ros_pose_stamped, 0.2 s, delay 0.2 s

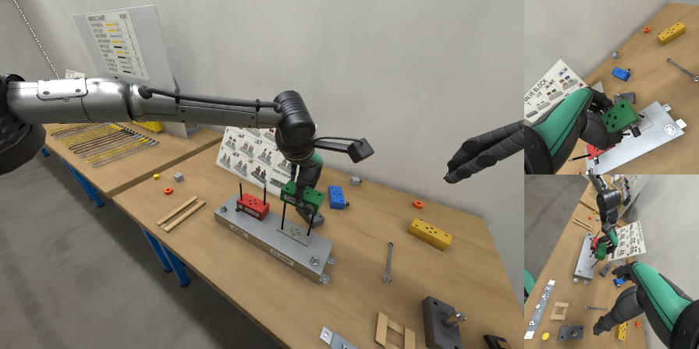R 271 -327 361, -1 0 -100, 86 50 -1, 96, tips 15 -12 123, 21 106 124, 4 106 125, -13 107 122, -28 104 102. L 470 -153 207, -6 7 -100, -75 65 9, 41, tips 15 -19 124, 21 -75 126, 4 -75 125, -13 -75 122, -28 -72 110. Base. Camera 151 -11 502, 80 -10 -59, -11 -99 2
right_pose: {position: {x: 0.2713, y: -0.3266, z: 0.3605}, orientation: {x: -0.498, y: -0.867, z: 0.002, w: 0.003}}
right_gripper: {position: 0.0960}
right_thumb: {thumb_x: 0.0149, thumb_y: -0.0121, thumb_z: 0.1230}
right_index: {index_x: 0.0211, index_y: 0.1057, index_z: 0.1242}
right_middle: {middle_x: 0.0040, middle_y: 0.1064, middle_z: 0.1253}
right_ring: {ring_x: -0.0125, ring_y: 0.1067, ring_z: 0.1216}
right_little: {little_x: -0.0281, little_y: 0.1044, little_z: 0.1022}
left_pose: {position: {x: 0.4699, y: -0.1531, z: 0.2065}, orientation: {x: 0.413, y: -0.909, z: -0.045, w: 0.012}}
left_gripper: {position: 0.0409}
left_thumb: {thumb_x: 0.0151, thumb_y: -0.0188, thumb_z: 0.1243}
left_index: {index_x: 0.0210, index_y: -0.0745, index_z: 0.1256}
left_middle: {middle_x: 0.0038, middle_y: -0.0748, middle_z: 0.1253}
left_ring: {ring_x: -0.0128, ring_y: -0.0749, ring_z: 0.1217}
left_little: {little_x: -0.0283, little_y: -0.0723, little_z: 0.1096}
base: {forward: 0.0000, left: 0.0000, turn_left: 0.000}

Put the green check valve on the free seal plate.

right_pose: {position: {x: 0.2710, y: -0.3264, z: 0.3607}, orientation: {x: -0.498, y: -0.867, z: 0.002, w: 0.003}}
right_thumb: {thumb_x: 0.0149, thumb_y: -0.0120, thumb_z: 0.1231}
right_index: {index_x: 0.0211, index_y: 0.1056, index_z: 0.1243}
right_ring: {ring_x: -0.0126, ring_y: 0.1067, ring_z: 0.1216}
left_pose: {position: {x: 0.4699, y: -0.1525, z: 0.2001}, orientation: {x: 0.413, y: -0.909, z: -0.044, w: 0.012}}
left_gripper: {position: 0.0257}
left_thumb: {thumb_x: 0.0151, thumb_y: -0.0428, thumb_z: 0.1183}
left_index: {index_x: 0.0207, index_y: -0.0606, index_z: 0.1227}
left_middle: {middle_x: 0.0042, middle_y: -0.0675, middle_z: 0.1232}
left_ring: {ring_x: -0.0123, ring_y: -0.0723, ring_z: 0.1214}
left_little: {little_x: -0.0285, little_y: -0.0715, little_z: 0.1097}
base: {forward: 0.0001, left: -0.0003, turn_left: 0.001}
